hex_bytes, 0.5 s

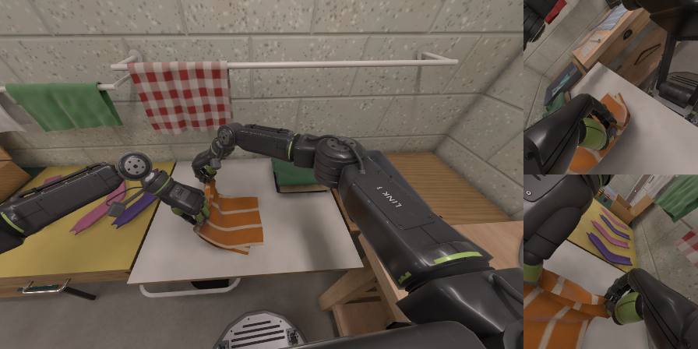R -196 473 441, -2 100 1, -99 -3 15, 0, tips 17 44 122, 21 57 125, 4 54 124, -13 52 121, -28 54 110. L -198 475 272, -1 100 0, -99 -1 17, 0, tips 16 -43 122, 20 -58 125, 4 -58 125, -13 -53 122, -27 -56 109. Base. Head -8 45. Camera 587, 0 71 71, 100 0 0

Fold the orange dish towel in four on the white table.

8228D780D7B97F9835FFF8008008008008008008008008008008008008008008008248CA8128087FE81CFFF800800800800800800800800800800800800800800800800800800800800
